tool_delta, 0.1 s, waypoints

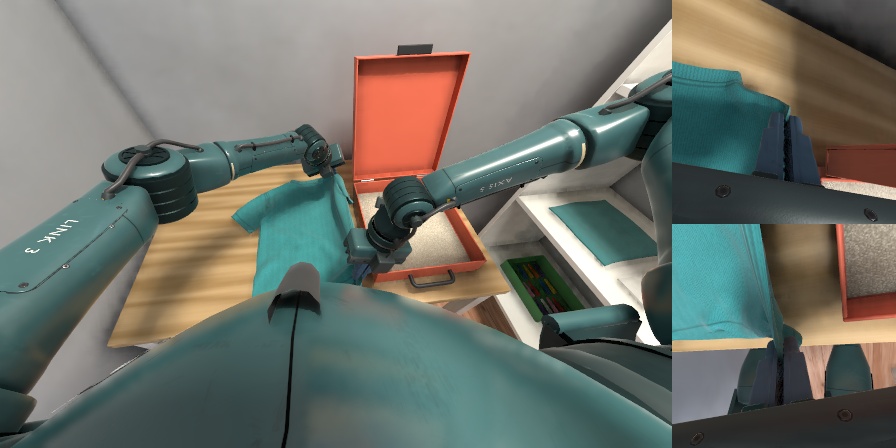R 50 445 205, -27 96 -10, 95 28 13, 3. L -13 463 557, 23 82 52, 93 -34 12, 4. Base. Camera 536, 0 80 60, 100 0 0

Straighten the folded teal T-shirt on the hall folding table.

R500501506501500501502 L496496508500500500502 B500500500
